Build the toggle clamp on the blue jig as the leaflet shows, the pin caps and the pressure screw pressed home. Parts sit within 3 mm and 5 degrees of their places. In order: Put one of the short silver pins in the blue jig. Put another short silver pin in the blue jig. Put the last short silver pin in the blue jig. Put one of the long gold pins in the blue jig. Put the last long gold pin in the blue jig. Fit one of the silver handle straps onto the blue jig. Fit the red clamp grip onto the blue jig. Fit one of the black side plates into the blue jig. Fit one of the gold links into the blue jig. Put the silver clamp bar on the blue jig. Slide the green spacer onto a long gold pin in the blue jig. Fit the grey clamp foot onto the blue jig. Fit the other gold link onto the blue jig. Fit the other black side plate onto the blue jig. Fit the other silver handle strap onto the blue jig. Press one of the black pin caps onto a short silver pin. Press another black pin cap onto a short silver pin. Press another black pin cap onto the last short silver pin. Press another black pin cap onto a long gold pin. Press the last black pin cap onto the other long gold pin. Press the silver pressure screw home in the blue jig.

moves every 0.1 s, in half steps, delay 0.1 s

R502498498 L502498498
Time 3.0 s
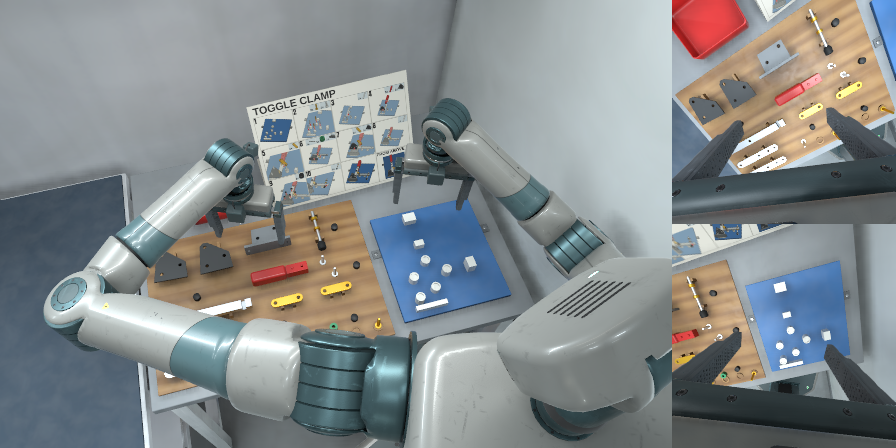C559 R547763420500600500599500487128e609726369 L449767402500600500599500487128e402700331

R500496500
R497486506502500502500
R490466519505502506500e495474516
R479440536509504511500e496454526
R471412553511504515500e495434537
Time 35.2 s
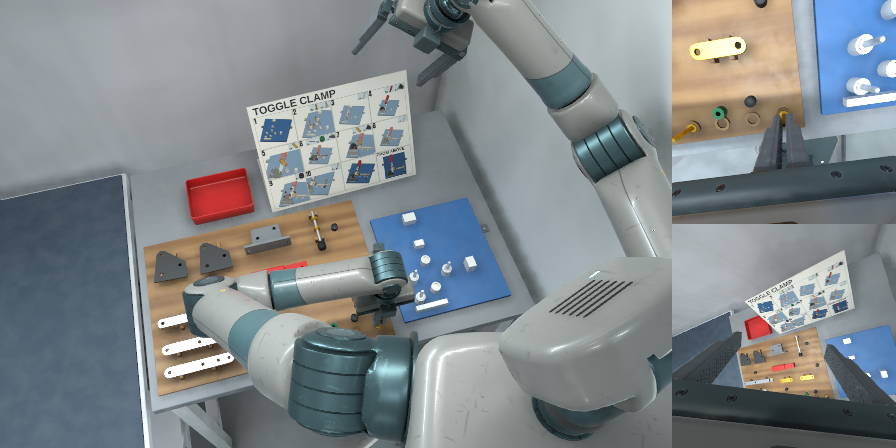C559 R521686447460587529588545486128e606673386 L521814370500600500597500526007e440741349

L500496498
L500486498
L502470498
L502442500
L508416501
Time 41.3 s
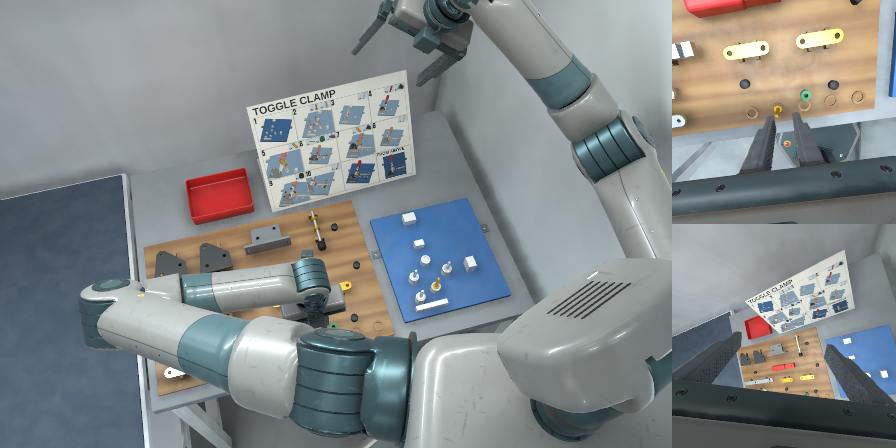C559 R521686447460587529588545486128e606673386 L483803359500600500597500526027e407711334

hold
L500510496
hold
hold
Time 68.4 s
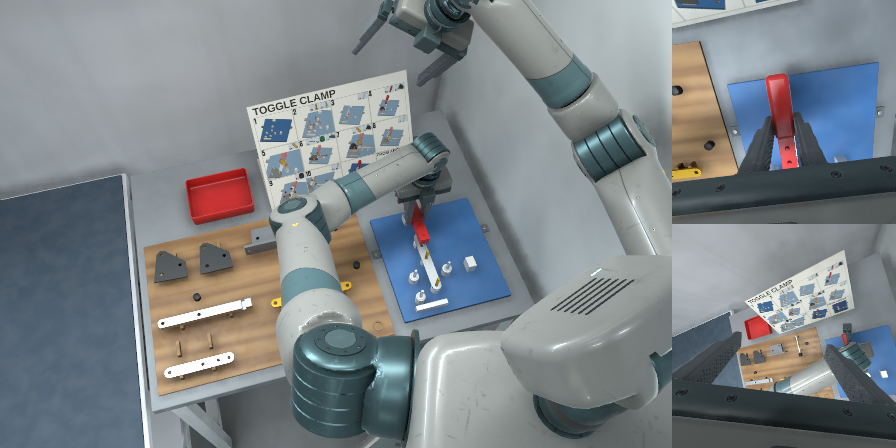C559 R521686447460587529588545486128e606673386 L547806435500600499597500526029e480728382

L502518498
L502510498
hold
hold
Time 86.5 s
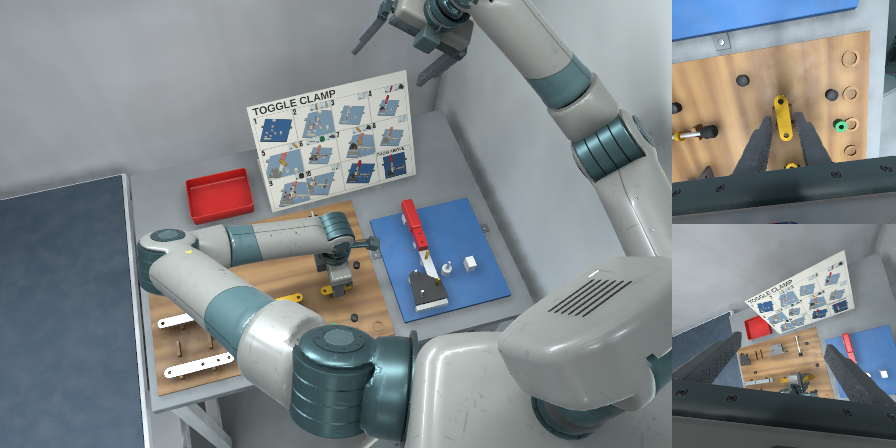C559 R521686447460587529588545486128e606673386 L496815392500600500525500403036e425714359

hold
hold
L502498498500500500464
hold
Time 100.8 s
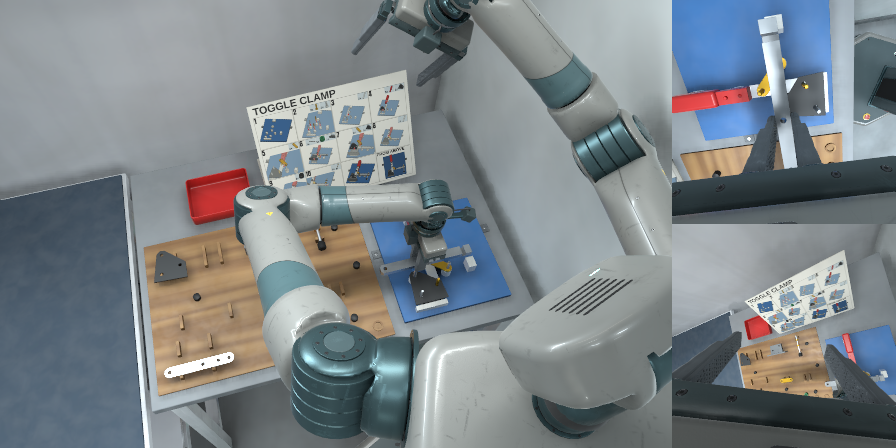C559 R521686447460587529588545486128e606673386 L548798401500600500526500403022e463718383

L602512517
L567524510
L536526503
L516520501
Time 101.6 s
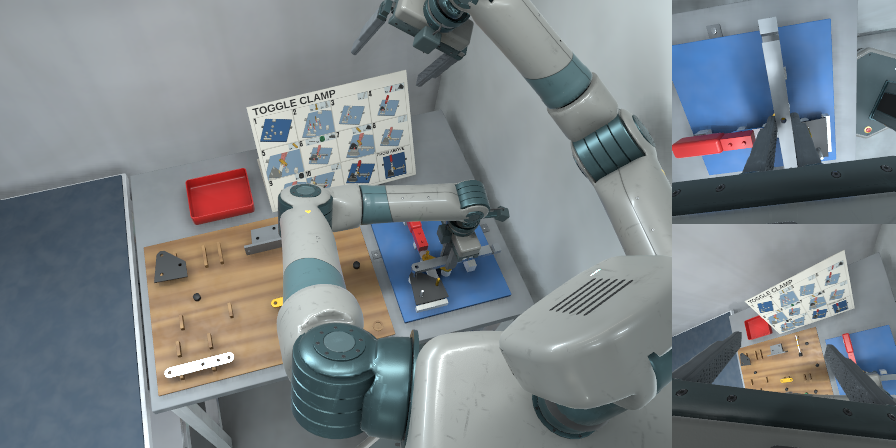C559 R521686447460587529588545486128e606673386 L564804404500600500526500403022e482722387

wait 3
L500498498
L500502496
L500506496
L502508496
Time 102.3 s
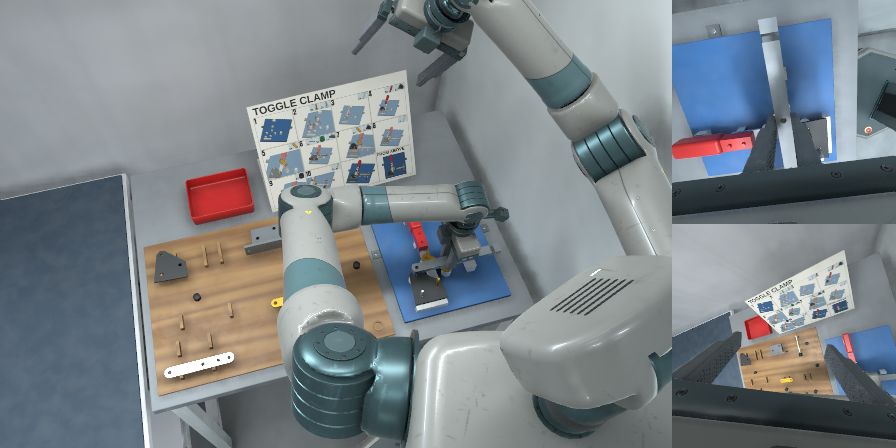C559 R521686447460587529588545486128e606673386 L564805404500600500526500403022e482722386

L502508498
L502510498
L502510498
L502510498
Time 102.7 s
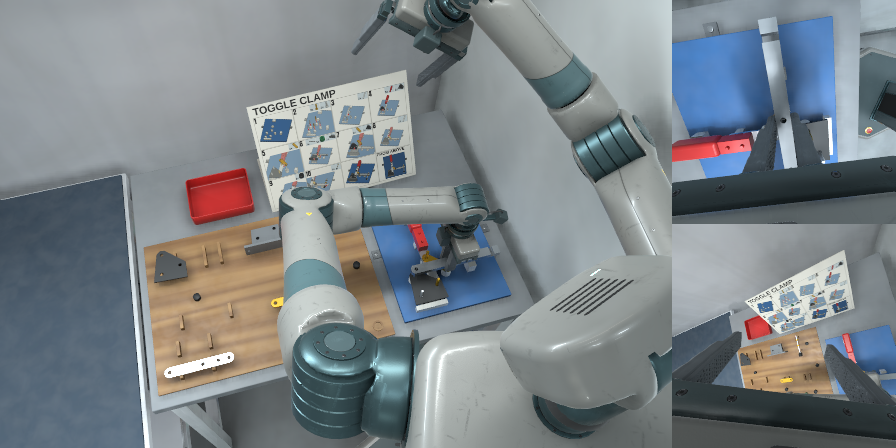C559 R521686447460587529588545486128e606673386 L564807404500600500526500403022e483723386

L502510498
L502510498
L502510498
L502510498
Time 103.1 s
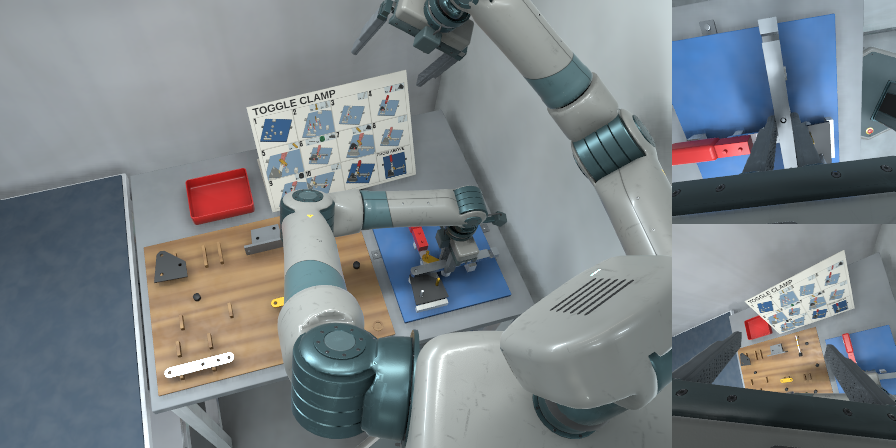C559 R521686447460587529588545486128e606673386 L564809404500600500526500403022e483724385

L502510498
L502510498
L502506496
L502502496
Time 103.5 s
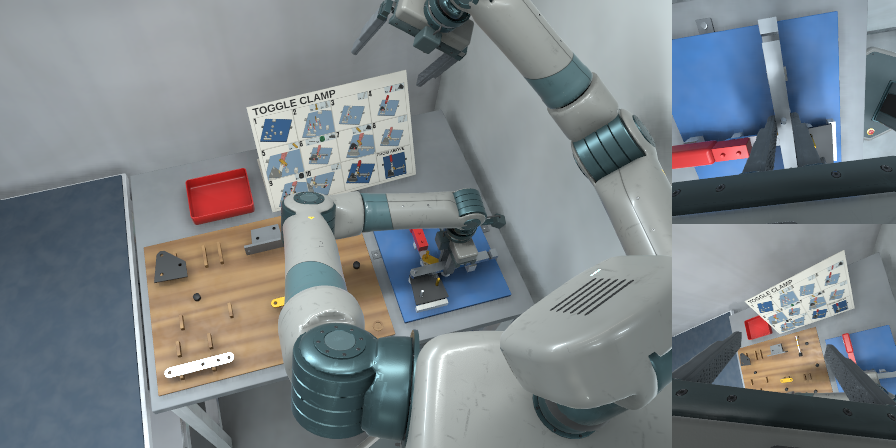C559 R521686447460587529588545486128e606673386 L564812404500600500526500403022e484725385

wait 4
L500498498
hold
hold
L500502498500500500510
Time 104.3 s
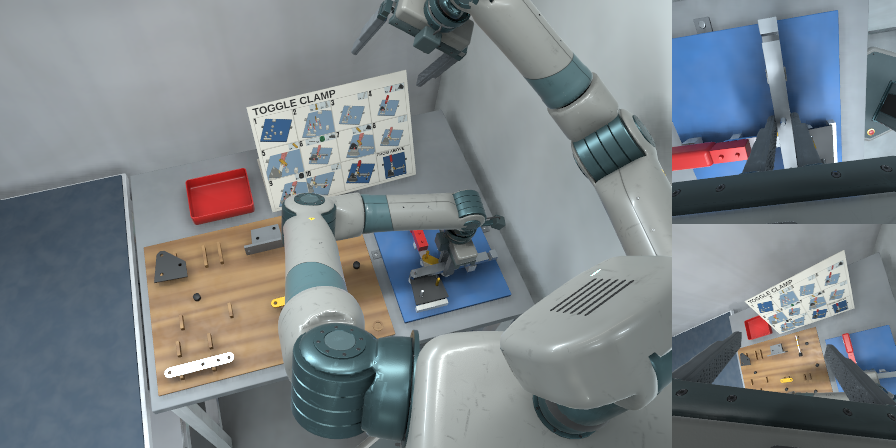C559 R521686447460587529588545486128e606673386 L564812404500600500526500403022e484726384

L500502498500500500507
hold
hold
L502492496
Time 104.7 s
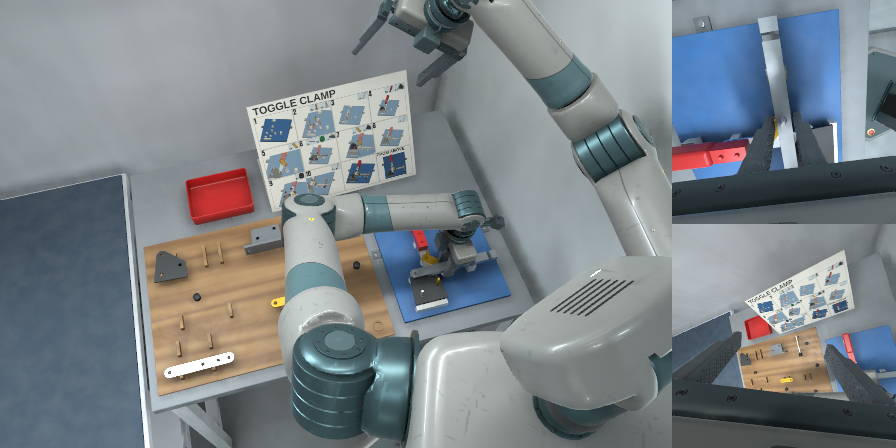C559 R521686447460587529588545486128e606673386 L564813404500600500526500403029e484726384

L502480496
L498456496
L489430493500496500500
L468420479500488500500
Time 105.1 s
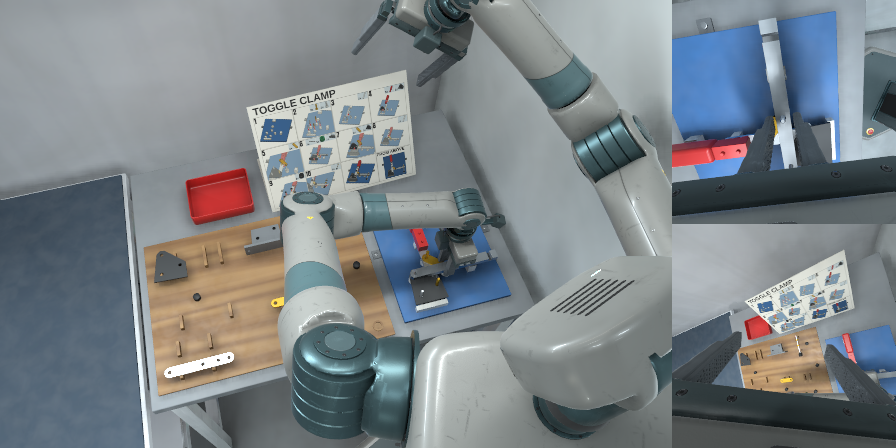C559 R521686447460587529588545486128e606673386 L564809404500600500526500403029e483725385

L432430462500478502500
L401452445500468502505e396484481
L379474433500462500500
L369490428500458500500
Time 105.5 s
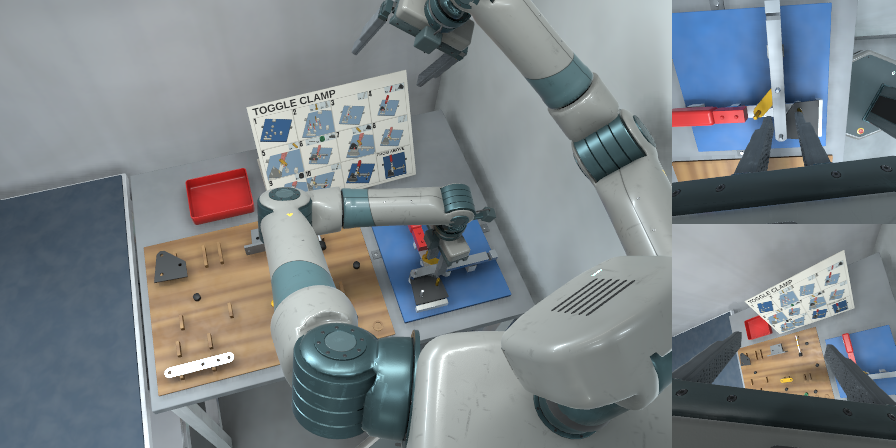C559 R521686447460587529588545486128e606673386 L554799399500600501537501407034e473721385

L367498424498456500500
L367502424498456502500
L367504424498456502500
L367504424498456502500
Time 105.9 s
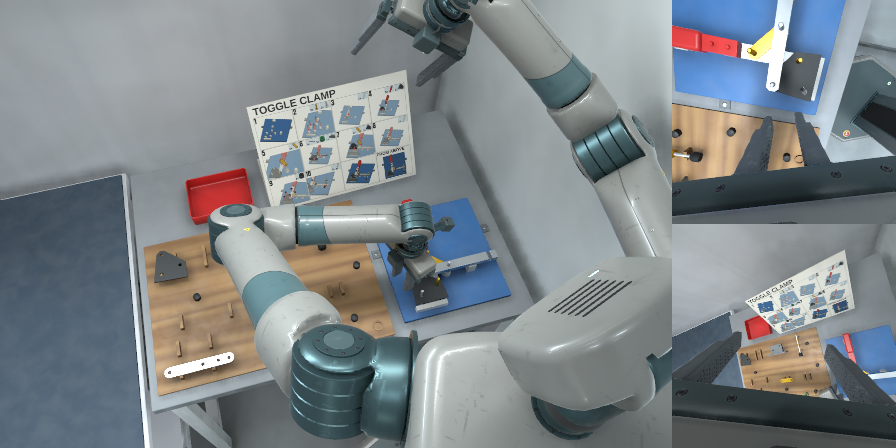C559 R521686447460587529588545486128e606673386 L532799388500600501558500418034e452722376

L367504424498456500500
L367506424500456500500e377468407
L367508426500458500500
L379516431500462500500
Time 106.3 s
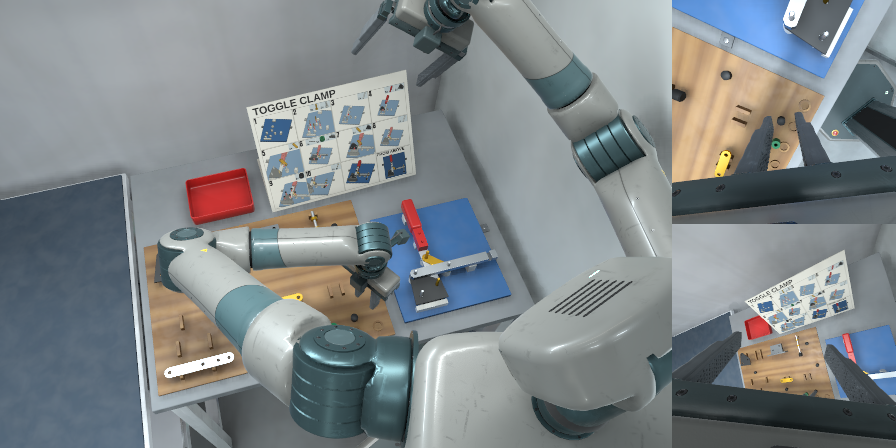C559 R521686447460587529588545486128e606673386 L511800377500600500575500434034e432719362

L400528441498468502500
L428536458498476502500
L460540476
L483532488
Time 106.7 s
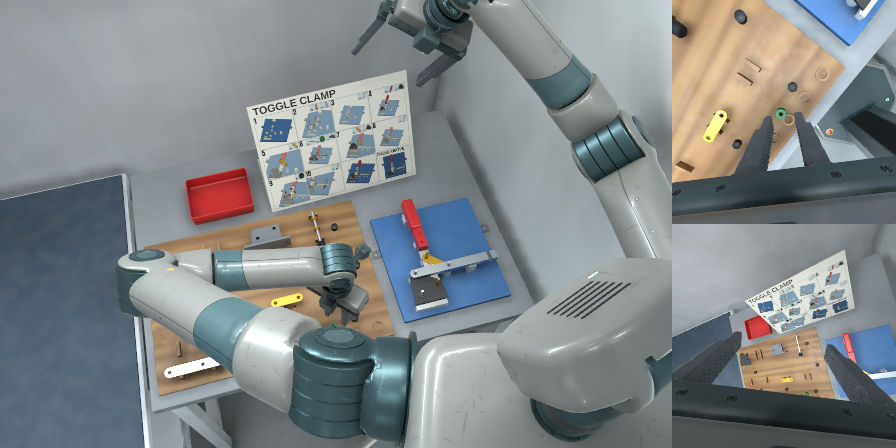C559 R521686447460587529588545486128e606673386 L495806368500600500586500449034e417715348

L493520493
hold
L500502498
hold
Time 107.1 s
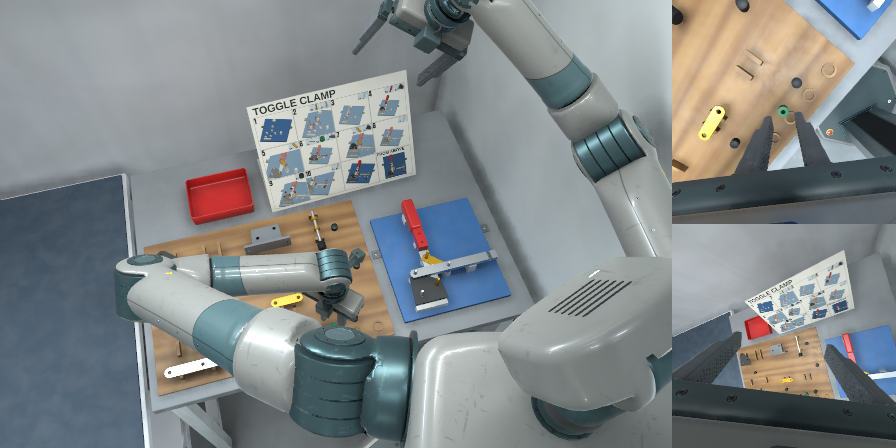C559 R521686447460587529588545486128e606673386 L494808368500600500586500449034e417715347

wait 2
L502498498
L502500498
L502506498
L502516498
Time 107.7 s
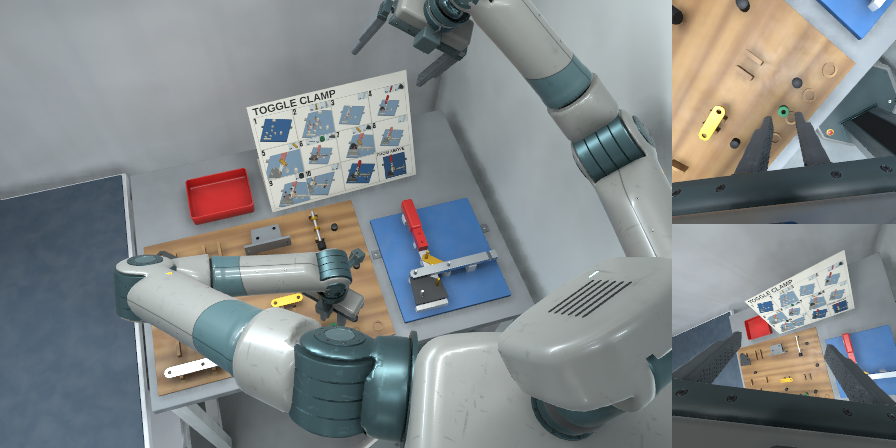C559 R521686447460587529588545486128e606673386 L494808368500600500586500449034e417715347

L502532498
L502546500
L502552500
L504548500
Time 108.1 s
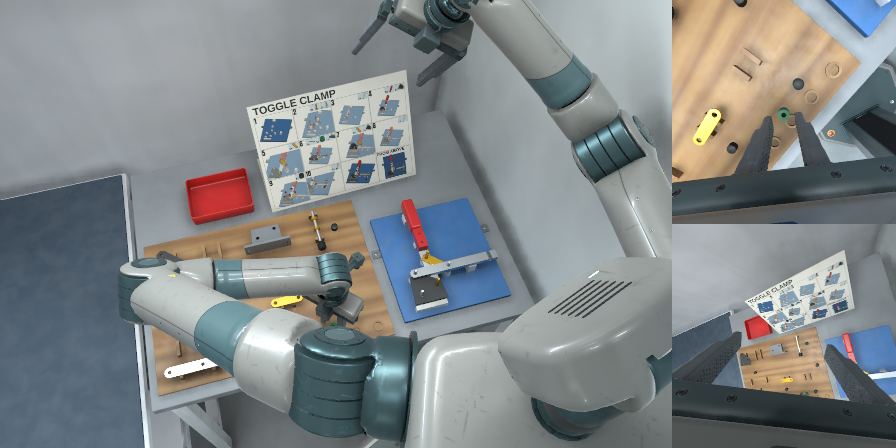C559 R521686447460587529588545486128e606673386 L494814368500600499586500449034e418717347

L502540500502500500500
L502530500
L502518498
hold
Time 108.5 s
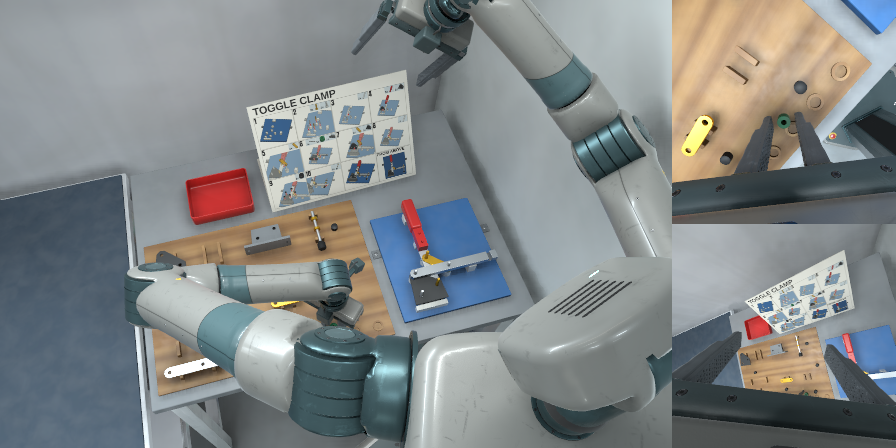C559 R521686447460587529588545486128e606673386 L494820368500600500586500449034e419721346

L502502498
L502500498500500500466
hold
hold
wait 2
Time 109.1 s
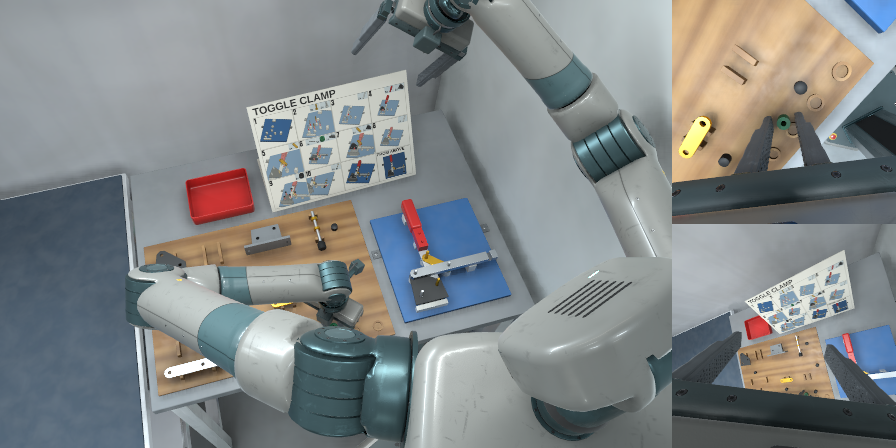C559 R521686447460587529588545486128e606673386 L494821368500600500586500449034e420721346

hold
L500496498
L500488498
L502472498
L502446500e489472511
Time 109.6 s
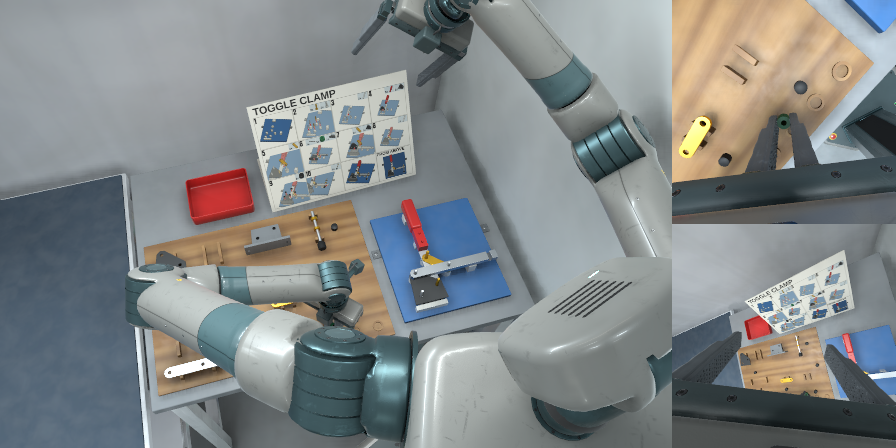C559 R521686447460587529588545486128e606673386 L494821368500600500586500449018e419721346

L506420501500498500500
L523402514500494500500
L545398530500488500500
L573414552500482500500
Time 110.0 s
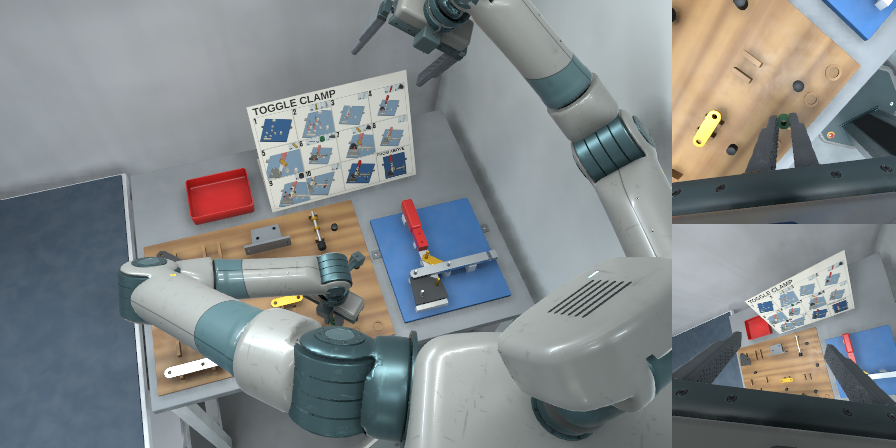C559 R521686447460587529588545486128e606673386 L496809369500600500587500451018e418716349

L595438568500476500500
L608462579498472502500
L616478584500470502500
L618486586500470500500e612534582
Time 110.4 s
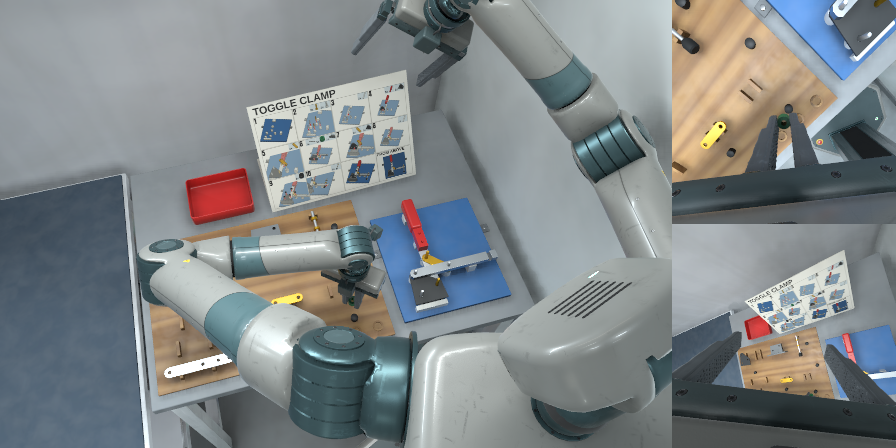C559 R521686447460587529588545486128e606673386 L508800378500600500592500460018e427719357

L618488584502470500500
L618488586502470500500
L618488586502470500500
L618488586502470500500
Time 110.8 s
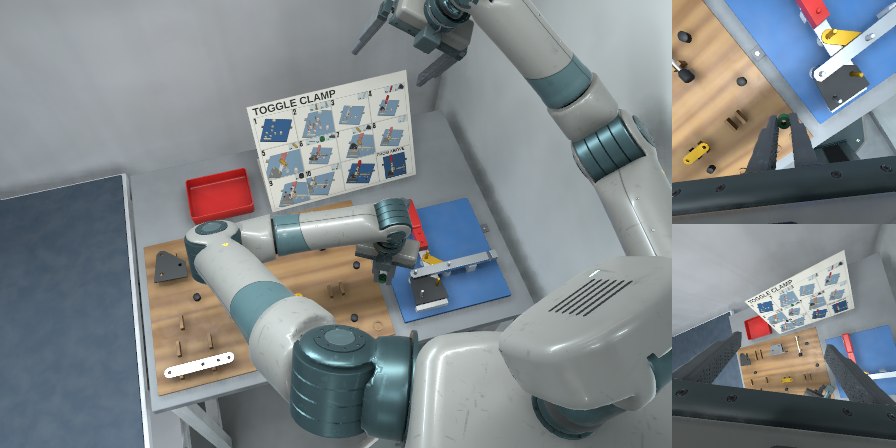C559 R521686447460587529588545486128e606673386 L526798391500600499597500476018e445724369

L618492584502472500500
L610496578502474500500
L597502568502476500500
L569514548502482500500
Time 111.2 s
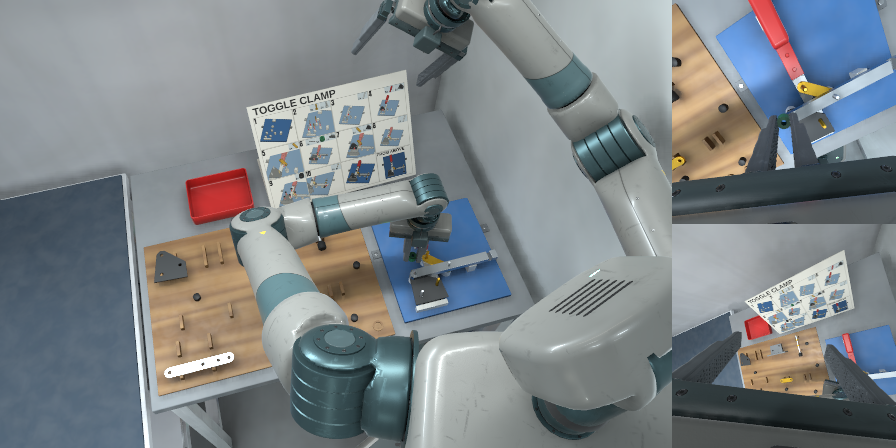C559 R521686447460587529588545486128e606673386 L544797405499600499600500491018e464727378

L543526528
L521526512
L510522503502498498500
L504514502
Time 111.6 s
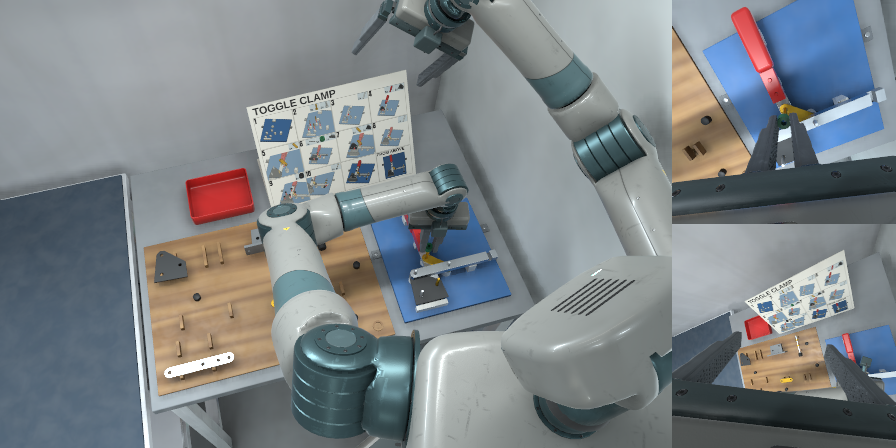C559 R521686447460587529588545486128e606673386 L553800411499600499600501499018e474729380

L502510500e504498502
hold
hold
hold
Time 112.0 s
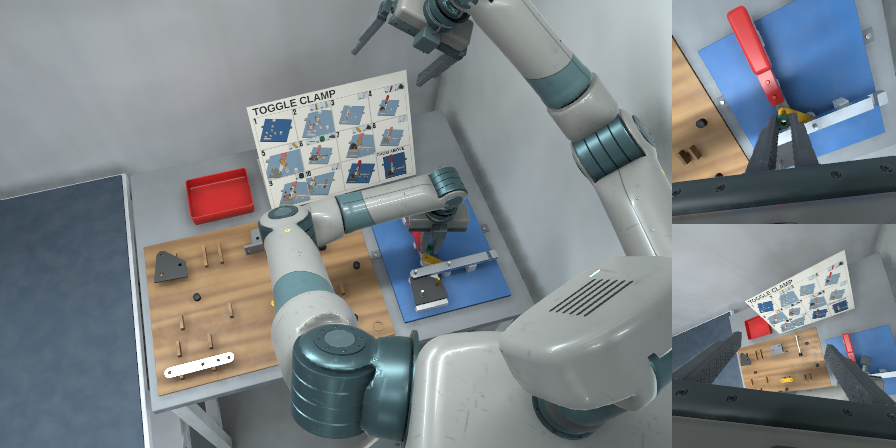C559 R521686447460587529588545486128e606673386 L553803412500600500600500499018e474729380

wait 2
L500498496
L501500494
L501502494
L501504494
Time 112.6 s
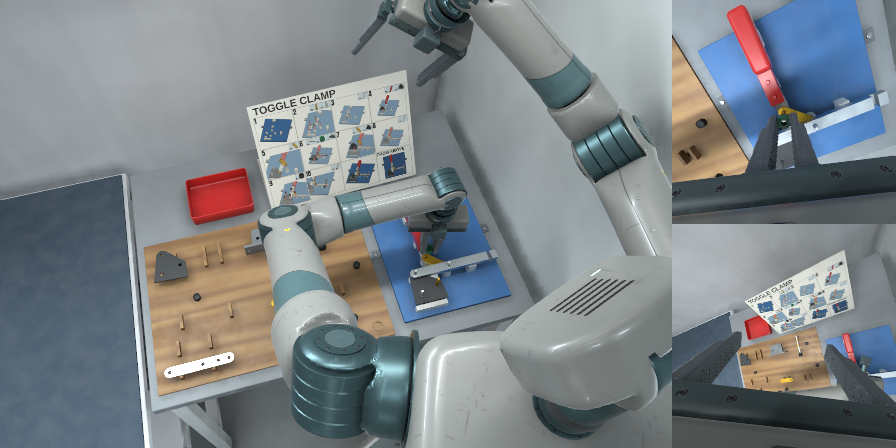C559 R521686447460587529588545486128e606673386 L553803411500600500600500499018e474729380

L502506496
L502508498
L502512498
L502512498
